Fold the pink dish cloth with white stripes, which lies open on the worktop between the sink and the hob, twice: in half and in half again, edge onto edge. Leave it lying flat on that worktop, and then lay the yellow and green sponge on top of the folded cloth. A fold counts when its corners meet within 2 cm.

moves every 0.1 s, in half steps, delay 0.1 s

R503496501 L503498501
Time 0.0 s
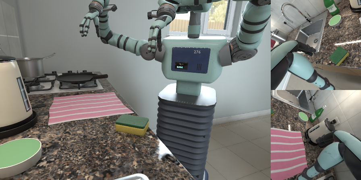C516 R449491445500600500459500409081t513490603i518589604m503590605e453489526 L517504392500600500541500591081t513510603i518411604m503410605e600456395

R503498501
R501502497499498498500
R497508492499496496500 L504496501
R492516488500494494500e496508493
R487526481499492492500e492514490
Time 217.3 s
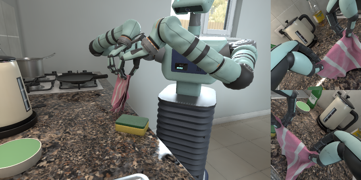C516 R484528416515598487415506447000t513535603i518548605m503547605e446506485 L494528393486597519598512513000t514465603i517452605m504452604e587524386

R556494528512506485500e506450487 L556496528498512486500
R553498527510506486500e510454486 L556498528497508491500t501488495
R551508525509506489500e508462487 L553510527498504494500
R545522523510506491500e505478484 L545522523497502497500
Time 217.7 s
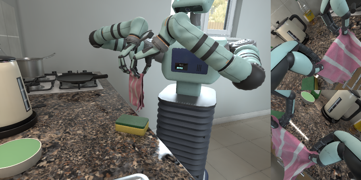C516 R494528422524597493414518452000t513535603i518548605m503547605e447494482 L505528398494598518600505506000t514465603i517452605m504452604e593523382

R530526515e505498484 L528528516
R515526508503500497500e499518490 L513530508
R503526503 L505526503
R497522499500500500500 L497522499
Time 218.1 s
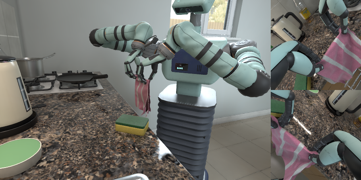C516 R500535425528596497414524455000t513535603i518548605m503547604e448493480 L511535401496598517600504505000t514465603i517452605m504452604e598529381

R486512490495500504500 L484514489
R472504480492500509500 L472504478503498501500
R463504477492500513500 L462502475504496505500
R461506479490500516500 L456506475503494508500
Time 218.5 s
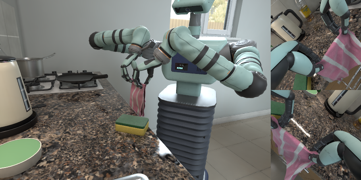C516 R496538422525597494413520454000t513535603i518548605m503547605e447496481 L507538399496598518600503505000t514465603i517452605m504452604e597530383

R465508482492500515500 L460510480501492508500
R470508487494500513500 L470510485501492510500
R484504495 L485504492
R498498501497500503500
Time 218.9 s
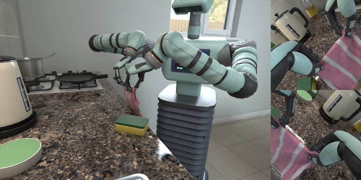C516 R487540418515598489412508453000t513535603i518548605m503547605e446500483 L498540394489597520599509511000t514465603i517452605m504452604e592532386

R504496501499500503500 L503496501499498503500
hold
hold
hold
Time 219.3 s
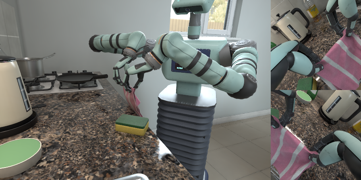C516 R487540417514598488412507453000t513535603i518548605m503547605e446500483 L497540393488597519599510511000t514465603i517452605m504452604e592533386

hold
R489504497497500503500 L490506495
R476514491495500504500 L475516489502498499500
R469524489496500506500 L464524487502496499500
R464530487494500506500 L461528485503494501500
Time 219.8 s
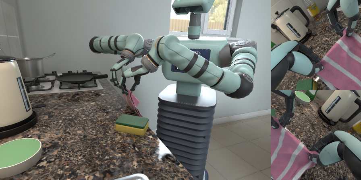C516 R483543416512598486412504453000t513535603i518548605m503547605e446502485 L493543392488597520599510512000t514465603i517452605m504452604e589533387

R466534486494498506500e497542518 L466532486501494502500
R471536489496498508500 L468536487500494500500
R473536490496498508500 L471538489
R473534490 L473534488497496499500
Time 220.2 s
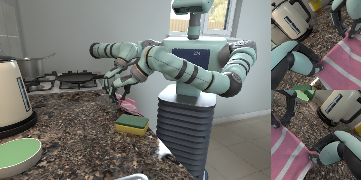C516 R475551413507598483412498452000t513535603i518548605m503547605e445510489 L485551388488597521598509516000t514465603i517452605m504452604e583533392

R476530491497500503500 L478528490497496499500
R481522494 L481522494500496500500
R485516494499500503500 L485516494
R490510495499500503500 L492512494498498501500
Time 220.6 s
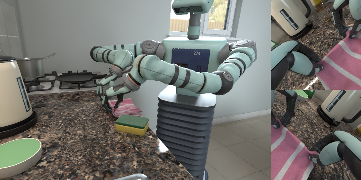C516 R470558411506598482412496452000t513535603i518548605m503547605e445515491 L479558386488597521598508519000t514465603i517452605m504452604e578533396

R497504497 L497504499
hold
hold
hold
L499498498e496486499
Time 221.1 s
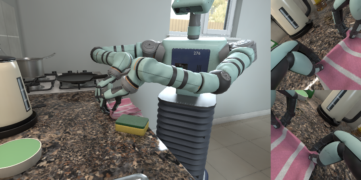C516 R468560410505598481412495452000t513535603i518548605m503547605e445516492 L478560386488597520598508519000t514465603i517452605m504452604e577532398

R503496501 L495498497t500494497i500505498m500501499e492480501
Lt499504500i501498500m500496500
L501496502t499511501i501492501m500492501
Lt499513502i501491501m500492501
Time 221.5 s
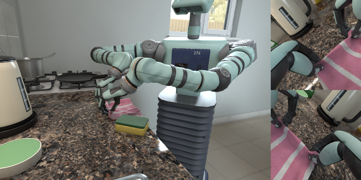C516 R468560410505598481412495452000t513535603i518548605m503547605e445516492 L477560385488597520598508519002t514466603i517452605m504451604e576530397

hold
Lt500505500i500497500
L504496501t500501500
L499488498
